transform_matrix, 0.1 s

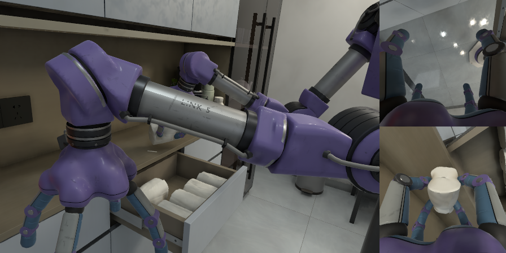R 690 -344 225, 34 -21 -92, 32 94 -10, 79, tips 0 -49 179, 49 2 179, 1 50 180, -49 -1 179. L 736 258 212, 0 0 -100, 0 -100 0, 195, tips 0 110 179, 110 0 179, 0 -110 179, -110 0 179. Camera 591 604 535, 1 -95 -30, -100 -3 7
right matrix: -0.885 0.317 0.342 0.690 0.257 0.943 -0.211 -0.344 -0.389 -0.099 -0.916 0.225; gripper: 0.079; thumb: 0.000 -0.049 0.179; index: 0.049 0.002 0.179; middle: 0.001 0.050 0.180; ring: -0.049 -0.001 0.179
left matrix: 1.000 -0.001 0.001 0.736 -0.001 -1.000 0.001 0.258 0.001 -0.001 -1.000 0.212; gripper: 0.195; thumb: 0.000 0.110 0.179; index: 0.110 0.000 0.179; middle: 0.000 -0.110 0.179; ring: -0.110 0.000 0.179

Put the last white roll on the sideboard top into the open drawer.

right matrix: -0.924 0.146 0.354 0.660 0.084 0.979 -0.184 -0.313 -0.373 -0.140 -0.917 0.222; gripper: 0.064; thumb: 0.000 -0.045 0.178; index: 0.044 0.000 0.178; middle: 0.000 0.045 0.179; ring: -0.046 0.000 0.178
left matrix: 1.000 -0.001 0.001 0.736 -0.001 -1.000 0.002 0.259 0.001 -0.002 -1.000 0.212
